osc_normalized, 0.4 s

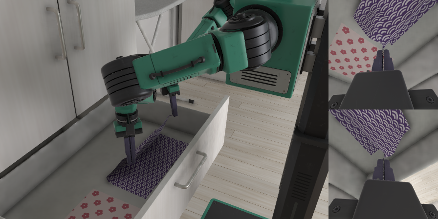R 393 -155 664, -10 -9 -99, 71 -71 -1, 2. L 393 163 664, -10 10 -99, -71 -71 0, 2. Camera -77 839 1369, 39 -75 -53, -89 -46 0

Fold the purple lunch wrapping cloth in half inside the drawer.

[-0.051, 0.000, -0.061, 0.000, 0.000, 0.000, 0.90, -0.045, 0.002, -0.061, 0.000, 0.000, 0.000, 0.94]
